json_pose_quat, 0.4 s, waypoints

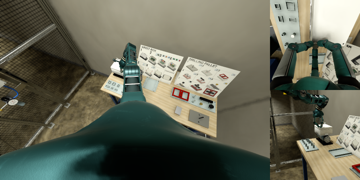R 638 95 177, 17 1 -99, 66 -74 10, 14, tips 0 -14 152, 14 8 153, -14 8 151. Base. Camera 94 2 853, 45 1 -89, 1 -100 0
{"arm": {"position": [0.638, 0.095, 0.177], "rotation": [0.025, 0.930, 0.358, 0.081], "gripper": 0.014, "thumb": [0.000, -0.014, 0.152], "index": [0.014, 0.008, 0.153], "middle": [-0.014, 0.008, 0.151]}, "base": [0.000, 0.000, 0.000]}

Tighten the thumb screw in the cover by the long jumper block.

{"arm": {"position": [0.639, 0.093, 0.177], "rotation": [0.001, 0.996, -0.086, 0.001], "gripper": 0.000, "thumb": [0.000, -0.003, 0.146], "index": [-0.002, 0.000, 0.143], "middle": [0.000, 0.000, 0.143]}, "base": [0.000, 0.000, -0.001]}
